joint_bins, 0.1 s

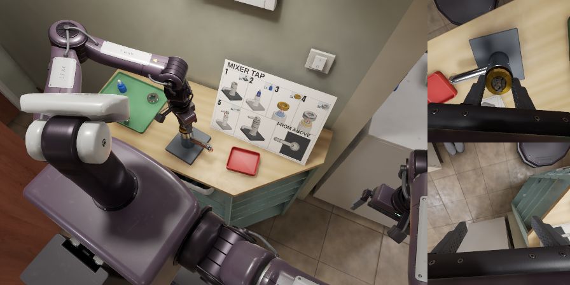R joints 3 118 -3 105 -81 27 106, 379 -484 326, 0 0 -100, 0 100 0, 110. L joints 98 44 -111 113 -73 -1 140, 422 167 147, 1 -1 -100, 32 95 0, 43. Torso joints 848. Base. Camera 12 -248 1052, 39 28 -88, 55 -84 -2

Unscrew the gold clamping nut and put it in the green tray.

128 128 128 128 128 128 128 255 126 129 131 127 126 127 148 72 128 128 128 128
